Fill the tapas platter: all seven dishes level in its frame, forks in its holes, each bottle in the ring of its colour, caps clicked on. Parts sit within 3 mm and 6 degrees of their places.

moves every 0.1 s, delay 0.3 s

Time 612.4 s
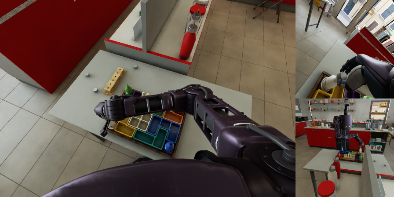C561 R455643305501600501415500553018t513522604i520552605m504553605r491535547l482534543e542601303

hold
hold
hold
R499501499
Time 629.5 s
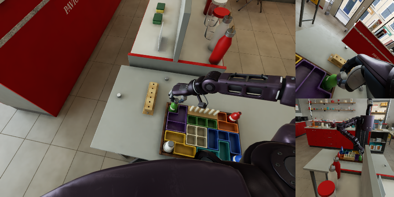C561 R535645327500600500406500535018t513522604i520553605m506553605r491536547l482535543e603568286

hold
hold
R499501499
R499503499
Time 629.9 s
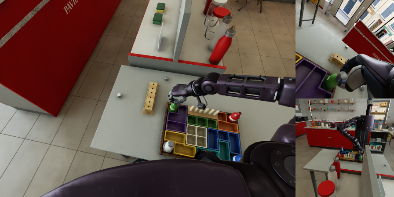C561 R535646327500600500406500535018t513522604i520553605m506553605r491536547l482535543e602568287

R499505499
R499506499
R499506499t502514496
R499505500
Rt502515496
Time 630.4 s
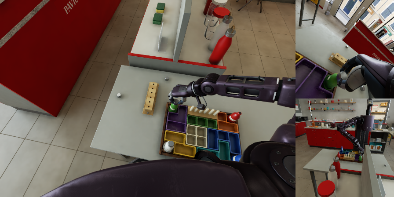C561 R535647327501600500406500535018t513522604i520553605m506554605r491536547l482535543e602569287

Rt502517495i498493498m499492497
Rt502518495i498492498m499491497
Rt502519494i498491497
hold
R499501499
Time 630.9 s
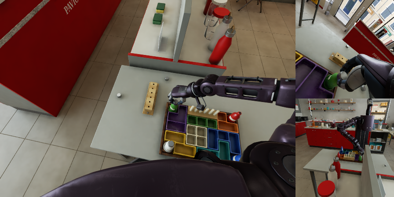C561 R535649327500600500406500535018t513522604i520553605m505553605r491536547l482535543e602570287

R500498499
R500495499
R499492500
R498492500t502513497i499495499m500494498
hold
R499498499i499494498
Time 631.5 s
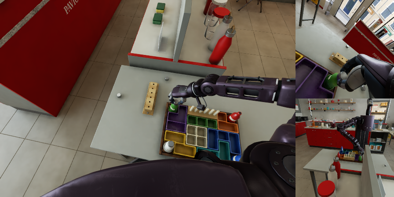C561 R535648327500600500406500535018t513522604i520552605m505553605r491536547l482535543e602569287

Rt500513496
hold
hold
R499501499
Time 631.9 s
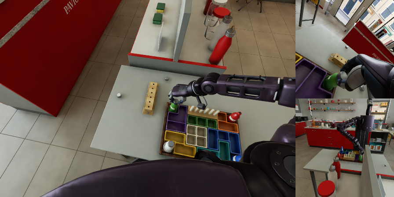C561 R535646327500600500406500535018t514522604i520553605m505553605r491536547l482535543e602569286

R499503499
R499505499
R499505499
R499503499
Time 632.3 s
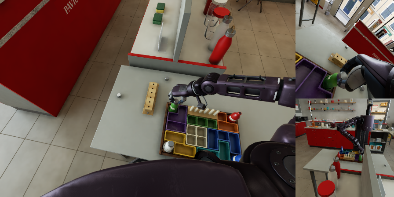C561 R535647327500600500406500535018t513522604i520553605m505554605r491536547l482535543e602569287

hold
Rt501514496m500493497
Rt501516496i499493498m500492497
Rt501518494i499492497m500491496
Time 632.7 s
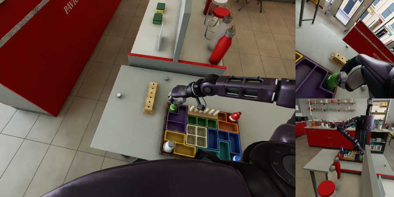C561 R535648327500600500406500535018t513522604i520553605m505553605r491536547l482535543e602570287

Rt500509498i500496499m500495498
Rt500499500i499500500m499500500
Rt500498500i500502500m500502500
Rt500496500i500504500m500504500
Rt500490500i500512500m500512500r500500501l500500501
Rt500489500i500513500m500513500r501497503l500499504
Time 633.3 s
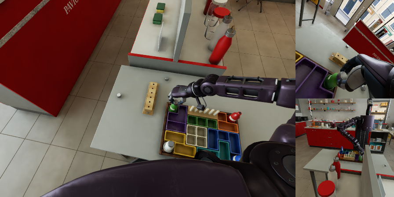C561 R535648327500600500406500535021t513520604i520554605m505555605r491536547l482535543e602570287

Rt500493500m500509500r500499504
Rt500498500i500504500r500499503l500499502
Rr500501504l501498503
Rl501499503
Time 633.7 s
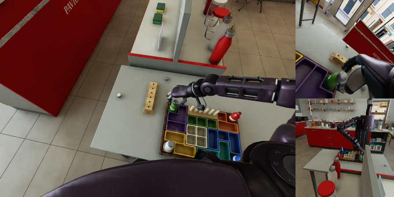C561 R535648327501600500406500535042t513511605i520566605m505566606r492534549l482534545e602570287

Rl501499502
Rr500500502l500500501
Rl500500501
hold
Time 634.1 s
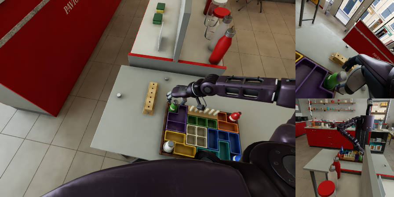C561 R535648327501600500406500535044t513511605i520568605m505568605r492535554l482532549e602570287

Rr500499501
R499499499
R499493499
R497485500e502492500
R491477502500501500500e501489503
R481474505500502500500
R464480511500504500500
R448490516500507500500
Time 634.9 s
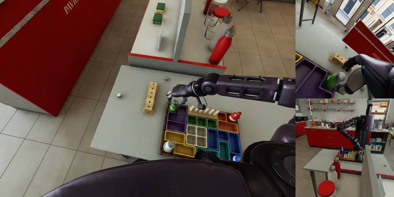C561 R534646327500600500406500535044t513511605i520568605m505568605r492534555l482532550e602568286

R437498519499508500500
R432500520500509500500
R433500520501509500500
R433501520501510500500
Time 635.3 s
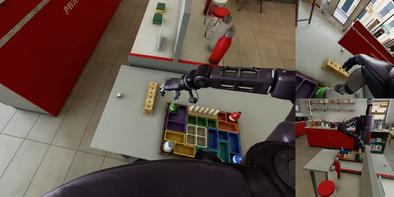C561 R520638332500600500409500541044t513511605i520568605m505568605r492534555l482532550e593571297

R432506520501510501500
R433515520501509500500
R432530520501509500500e429526513
R435542520501509500500e425527505
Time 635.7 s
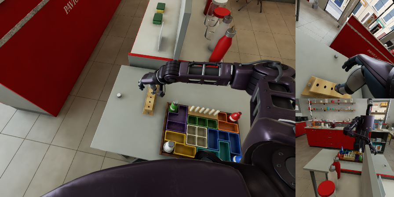C561 R498639338501600500414501551044t513511605i520568605m505568605r492534555l482532550e579578306

R442549516501508500500
R452549513501506500500
R471536508501504500500
R487523503
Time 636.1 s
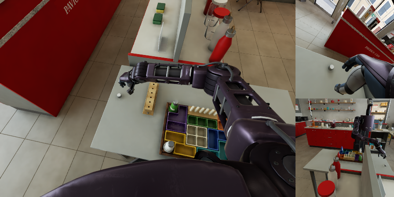C561 R472649347500600499421501561044t513511605i520568605m505568605r492534555l482532550e552587312

R497511501
hold
hold
hold
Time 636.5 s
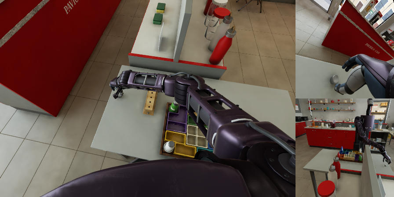C561 R459664350501600499425501566044t513511605i520568605m505568605r492534555l482532550e533595308

R500503499
R500508499
R500515498
R500519498
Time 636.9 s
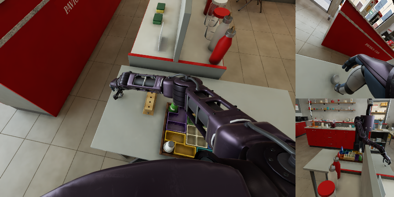C561 R459665351500600500425500566044t513511605i520568605m505568605r492534555l482532550e532595308

R499518498
R499513499501501501500
R500507499
hold
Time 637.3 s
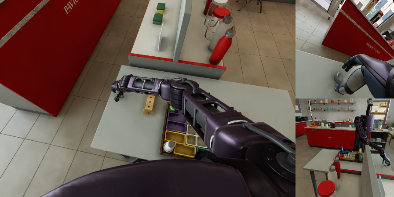C561 R459671350500600500424500566044t513511605i520568605m505568605r492534555l482532550e529597305

hold
hold
Rt500505500i500495500m500495500
hold
Rt500505500i500495500m500495500
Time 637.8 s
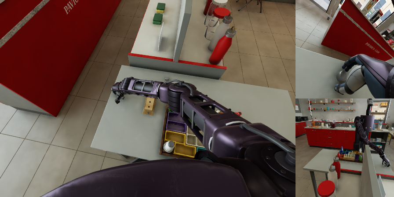C561 R459673350499600500425499566044t513511605i520568605m505568605r492534555l482532550e528599305

Rt500504500i500495500m500495500
Rt500504500i500495500m500495500
Rt500504500i500495500m500494500
Rt500504500i500495500m500494500
